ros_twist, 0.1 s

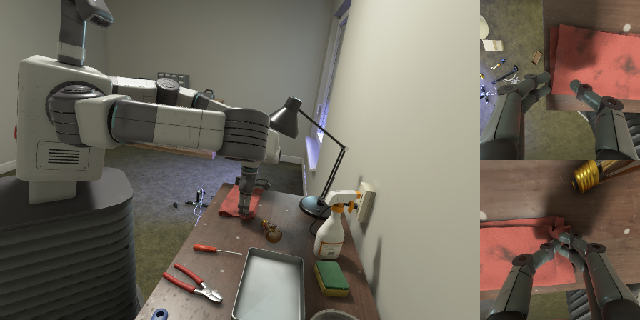R 555 -227 787, -5 -5 -100, -71 -70 7, 0, tips 0 -7 146, 12 6 148, -12 4 147. L 689 -32 827, 5 -5 -100, -72 -70 0, 30, tips 0 24 145, 12 -23 147, -12 -23 147. Camera 49 -885 1297, 54 77 -35, 83 -54 9

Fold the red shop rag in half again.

right_twist: {linear: {x: 0.002, y: 0.001, z: 0.020}, angular: {x: 0.12, y: -0.15, z: 0.00}}
right_gripper: {position: 0.000}
right_thumb: {thumb_x: 0.000, thumb_y: 0.000, thumb_z: 0.000}
right_index: {index_x: 0.000, index_y: 0.000, index_z: 0.000}
right_middle: {middle_x: 0.000, middle_y: 0.000, middle_z: 0.000}
left_twist: {linear: {x: 0.000, y: 0.000, z: 0.000}, angular: {x: 0.00, y: 0.00, z: 0.00}}
left_gripper: {position: 0.030}
left_thumb: {thumb_x: 0.000, thumb_y: 0.000, thumb_z: 0.000}
left_index: {index_x: 0.000, index_y: 0.000, index_z: 0.000}
left_middle: {middle_x: 0.000, middle_y: 0.000, middle_z: 0.000}
